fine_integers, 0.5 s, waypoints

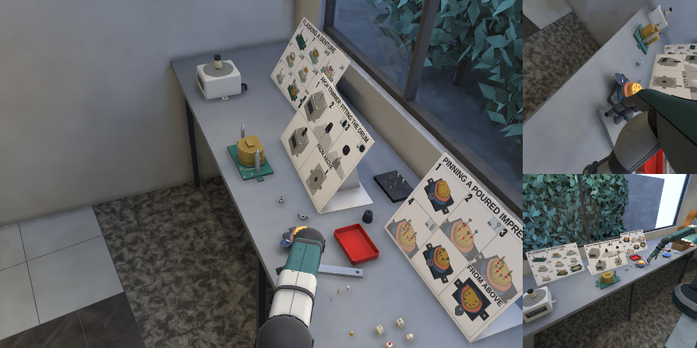R 660 -400 840, -20 -21 -96, 97 -18 -16, 80, tips 15 0 124, 22 96 125, 4 93 125. Base. Camera -83 30 1940, 70 -27 -66, -36 -93 0
65984,-39967,84008,23456,19848,-4548,7952,1475,40,12399,2222,9637,12482,417,9347,12521,0,0,0

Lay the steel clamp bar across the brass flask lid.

66289,-41321,84616,24899,18587,-3645,4423,1480,1697,12407,2112,7700,12485,421,7901,12527,-26,0,0
